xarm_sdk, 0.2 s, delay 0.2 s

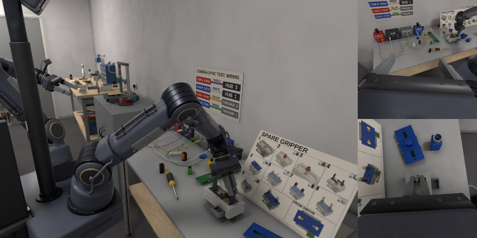R 435 -492 978, -18 -52 -84, -95 32 0, 11. L 250 340 1284, 69 -58 -43, -66 -75 -5, 110. Base. Camera -253 -835 1497, 71 63 -30, 67 -75 0
right.set_servo_cartesian([435.0, -492.2, 978.1, 179.7, -33.3, -108.6])
right.set_gripper_position(89)
left.set_servo_cartesian([250.3, 340.4, 1284.0, -172.9, -64.0, -47.6])
left.set_gripper_position(850)
base.move(0.0, 0.0, 0.0)

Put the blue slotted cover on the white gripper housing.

right.set_servo_cartesian([435.6, -492.5, 978.3, 179.9, -33.3, -108.6])
right.set_gripper_position(189)
left.set_servo_cartesian([250.4, 340.3, 1284.0, -172.8, -64.1, -47.7])
